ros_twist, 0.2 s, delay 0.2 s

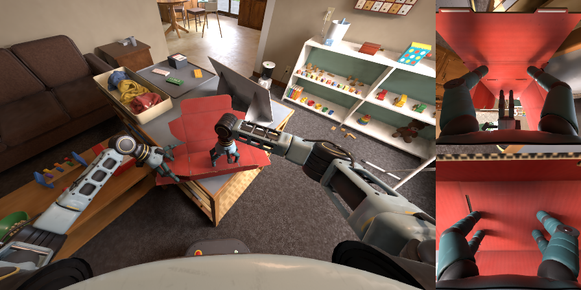R 482 -51 836, 0 0 -100, -15 99 0, 89, tips 18 -52 131, 19 53 131, -19 51 131, -19 -51 131. L 455 172 853, 10 -57 -82, 99 15 1, 61, tips 19 37 131, 19 -40 132, -19 -83 121, -19 88 118. Base. Head -3 53. Camera 126 -2 1416, 61 -3 -80, -5 -100 0

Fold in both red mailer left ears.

right_twist: {linear: {x: 0.000, y: 0.000, z: 0.000}, angular: {x: 0.00, y: 0.00, z: 0.00}}
right_gripper: {position: 0.086}
right_thumb: {thumb_x: 0.003, thumb_y: 0.005, thumb_z: -0.003}
right_index: {index_x: 0.000, index_y: -0.008, index_z: 0.003}
right_middle: {middle_x: 0.000, middle_y: 0.000, middle_z: 0.000}
right_ring: {ring_x: 0.000, ring_y: 0.000, ring_z: 0.000}
left_twist: {linear: {x: 0.000, y: 0.000, z: 0.000}, angular: {x: 0.00, y: 0.00, z: 0.00}}
left_gripper: {position: 0.050}
left_thumb: {thumb_x: 0.000, thumb_y: -0.011, thumb_z: -0.002}
left_index: {index_x: 0.000, index_y: 0.013, index_z: -0.002}
left_middle: {middle_x: 0.000, middle_y: 0.015, middle_z: 0.005}
left_ring: {ring_x: 0.000, ring_y: -0.014, ring_z: 0.006}
cmd_vel: {linear: {x: 0.000, y: 0.000}, angular: {z: 0.00}}
head: {pan: 0.00, tilt: 0.00}
